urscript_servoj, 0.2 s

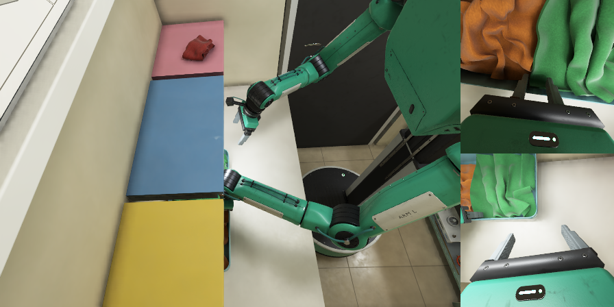R joints 24 15 -39 102 14 -90 33, 599 -98 221, 42 6 -91, 14 -99 0, 100. L joints 33 12 -37 66 24 -80 28, 670 158 90, 16 0 -99, 0 -100 0, 38. Torso joints 886. Base. Camera 580 471 1027, 6 -50 -86, -100 2 -8
servoj([0.4228, 0.2704, -0.6720, 1.7849, 0.2430, -1.5642, 0.5737]) # right
rq_move(23) # right
servoj([0.5830, 0.2053, -0.6535, 1.1525, 0.4112, -1.3970, 0.4853]) # left
rq_move(167) # left
set_torso([0.886])
set_base([0.000, 0.000, 0.0000])

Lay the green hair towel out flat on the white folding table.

servoj([0.5839, 0.2047, -0.6532, 1.1489, 0.4134, -1.3979, 0.4830]) # left
set_base([0.000, 0.000, -0.0002])
